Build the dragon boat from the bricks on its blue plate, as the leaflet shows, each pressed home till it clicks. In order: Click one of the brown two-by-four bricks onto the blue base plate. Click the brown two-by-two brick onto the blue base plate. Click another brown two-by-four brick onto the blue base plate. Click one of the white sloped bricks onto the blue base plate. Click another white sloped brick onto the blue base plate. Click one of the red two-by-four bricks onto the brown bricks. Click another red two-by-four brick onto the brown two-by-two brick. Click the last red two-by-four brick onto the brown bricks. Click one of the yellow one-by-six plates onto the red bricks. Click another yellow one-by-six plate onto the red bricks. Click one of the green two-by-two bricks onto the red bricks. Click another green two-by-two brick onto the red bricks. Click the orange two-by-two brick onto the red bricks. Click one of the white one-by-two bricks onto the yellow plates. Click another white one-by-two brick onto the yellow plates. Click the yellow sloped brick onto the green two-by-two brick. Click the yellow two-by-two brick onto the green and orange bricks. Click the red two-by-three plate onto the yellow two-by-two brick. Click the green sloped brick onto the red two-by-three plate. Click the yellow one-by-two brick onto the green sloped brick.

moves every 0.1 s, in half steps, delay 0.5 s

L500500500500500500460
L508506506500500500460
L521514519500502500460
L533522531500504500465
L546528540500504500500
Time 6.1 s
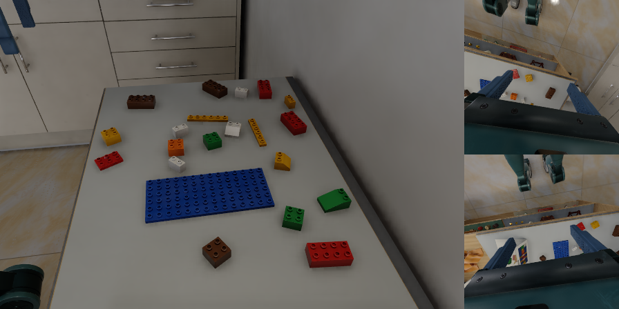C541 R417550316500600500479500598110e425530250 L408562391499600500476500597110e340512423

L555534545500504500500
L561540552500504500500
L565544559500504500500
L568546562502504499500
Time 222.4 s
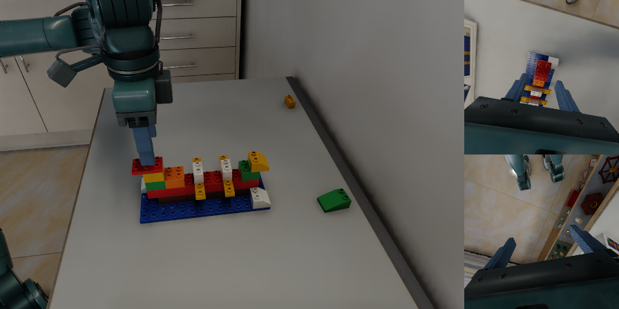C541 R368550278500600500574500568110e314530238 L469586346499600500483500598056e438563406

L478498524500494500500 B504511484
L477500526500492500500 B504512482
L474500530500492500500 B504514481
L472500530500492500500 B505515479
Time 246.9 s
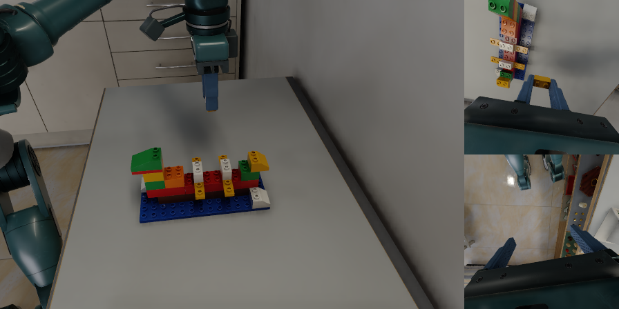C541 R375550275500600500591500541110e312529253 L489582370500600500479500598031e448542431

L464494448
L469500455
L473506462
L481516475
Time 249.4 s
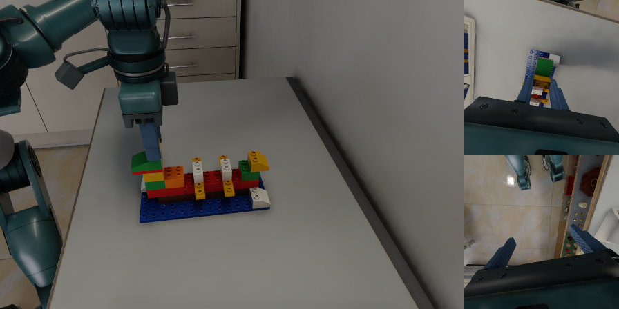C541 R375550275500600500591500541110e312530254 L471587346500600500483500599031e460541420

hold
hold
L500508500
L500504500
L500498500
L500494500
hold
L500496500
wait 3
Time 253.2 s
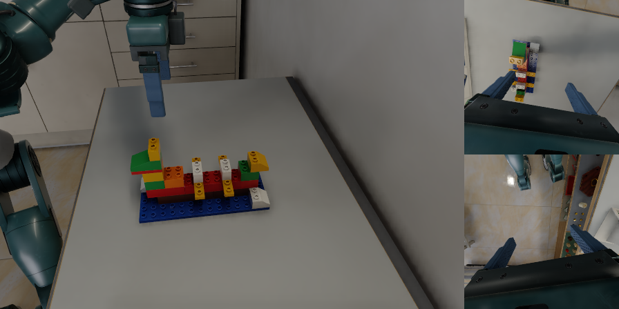C541 R375550275500600500591500541110e312530254 L474572368499600500492500600110e441536433

L510500556502506499500
L506500532
hold
hold
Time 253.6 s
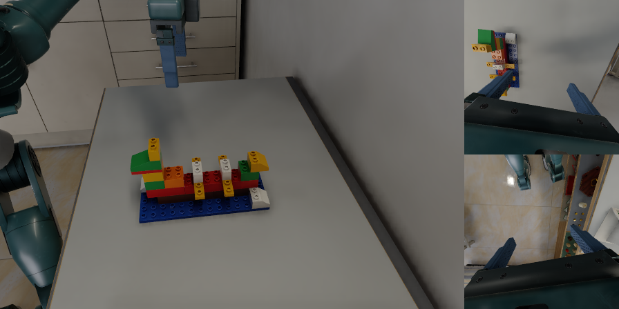C541 R375550275500600500591500541110e312530253 L477572388499600500499500600110e429541441

L500500500
hold
hold
hold
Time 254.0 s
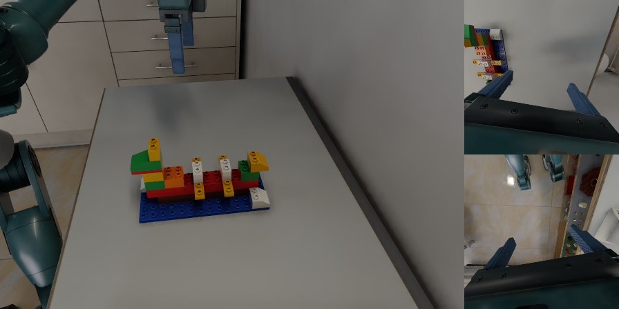C541 R375550275500600500591500541110e312530253 L478572395499600500502500600110e425543442

hold
hold
hold
hold
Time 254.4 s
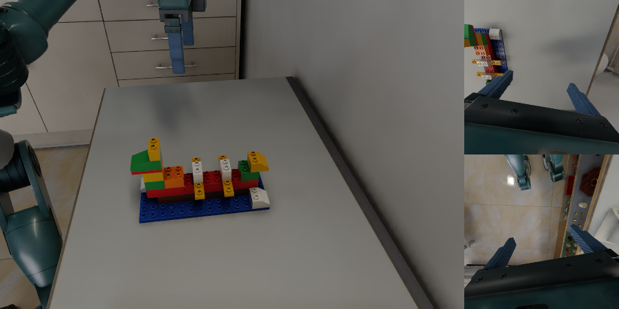C541 R375550275500600500591500541110e312530254 L478572396500600500501500600110e425543442

hold
hold
hold
hold
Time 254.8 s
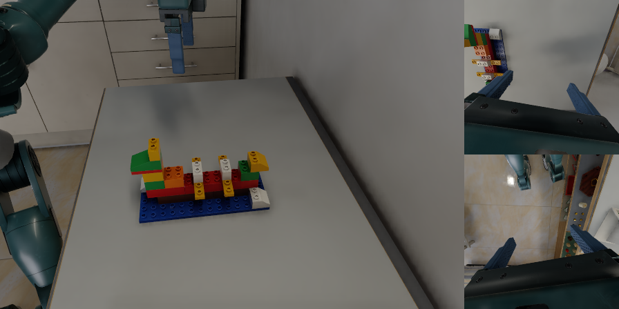C541 R375550275500600500591500541110e312530254 L478572395500600500501500600110e425543442

done
